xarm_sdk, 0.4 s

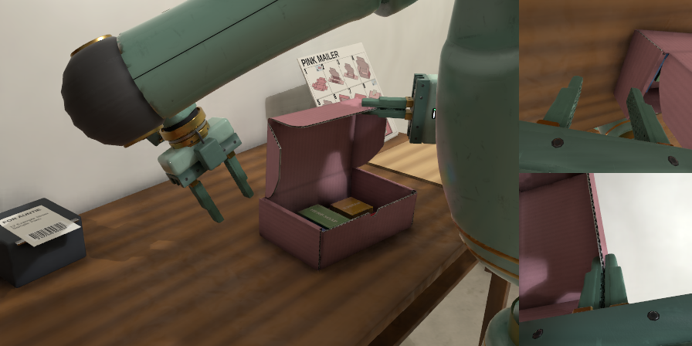R 395 15 209, 59 81 1, -2 0 100, 2. L 369 293 102, -16 -43 -89, 14 -90 41, 51. Base. Camera -317 619 463, 81 -44 -38, -48 -88 0
right.set_servo_cartesian([395.1, 14.6, 208.9, 89.3, 0.9, 143.7])
right.set_gripper_position(17)
left.set_servo_cartesian([369.4, 293.4, 101.7, 155.3, 11.8, 3.2])
left.set_gripper_position(397)
base.move(0.0, 0.0, 0.0)

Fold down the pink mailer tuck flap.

right.set_servo_cartesian([368.2, 10.3, 204.0, 89.6, 0.7, 143.9])
right.set_gripper_position(4)
left.set_servo_cartesian([421.8, 285.4, 87.0, 150.5, 17.7, -0.8])
left.set_gripper_position(459)
